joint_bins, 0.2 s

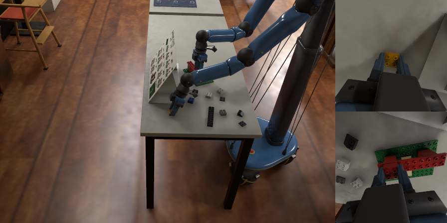R joints -27 24 77 0 -101 4, 522 14 94, 0 0 -100, 39 -92 0, 30. L joints 11 37 39 2 -59 -6, 687 325 22, 31 3 -95, 10 -100 0, 30. Torso joints 746. Base. Camera 777 1620 1203, -4 -74 -67, -100 2 4

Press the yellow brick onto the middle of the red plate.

128 128 123 128 132 128 1 128 129 126 128 129 128 0 128 128 128 128
